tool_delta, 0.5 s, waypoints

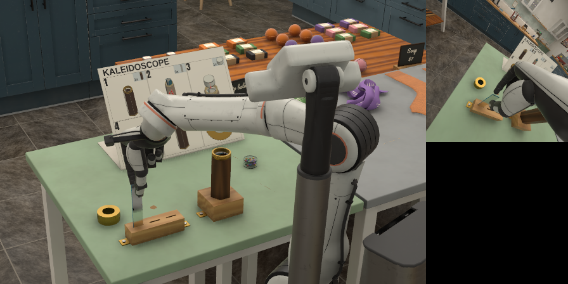R -168 886 1459, -2 100 4, -37 -5 93, 10, tips 21 44 176, 22 88 178, 9 62 105, -14 57 94, -30 55 85. Camera 1043, 1 47 88, 100 -2 0

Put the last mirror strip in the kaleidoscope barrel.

R500501500500500500490t500509500i501489500m500500499r500501499l500500500
